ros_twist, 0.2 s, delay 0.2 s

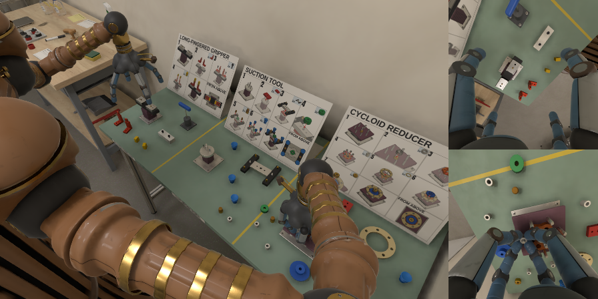R 580 -404 75, 1 -1 -100, 67 -74 1, 13, tips 0 -16 178, 17 0 178, 0 16 178, -16 0 179. L 449 446 214, 0 0 -100, 0 -100 0, 195, tips 0 110 179, 110 0 179, 0 -110 179, -110 0 179. Base. Camera 184 -621 900, 37 57 -73, 81 -59 -6

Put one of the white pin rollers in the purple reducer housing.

right_twist: {linear: {x: 0.000, y: 0.000, z: 0.000}, angular: {x: 0.00, y: 0.00, z: 0.00}}
right_gripper: {position: 0.027}
right_thumb: {thumb_x: 0.000, thumb_y: -0.014, thumb_z: 0.004}
right_index: {index_x: 0.026, index_y: 0.000, index_z: 0.003}
right_middle: {middle_x: 0.000, middle_y: 0.028, middle_z: 0.002}
right_ring: {ring_x: -0.022, ring_y: 0.000, ring_z: 0.003}
left_twist: {linear: {x: 0.000, y: 0.000, z: 0.000}, angular: {x: 0.00, y: 0.00, z: 0.00}}
left_gripper: {position: 0.195}
left_thumb: {thumb_x: 0.000, thumb_y: 0.000, thumb_z: 0.000}
left_index: {index_x: 0.000, index_y: 0.000, index_z: 0.000}
left_middle: {middle_x: 0.000, middle_y: 0.000, middle_z: 0.000}
left_ring: {ring_x: 0.000, ring_y: 0.000, ring_z: 0.000}
cmd_vel: {linear: {x: 0.000, y: 0.000}, angular: {z: 0.00}}
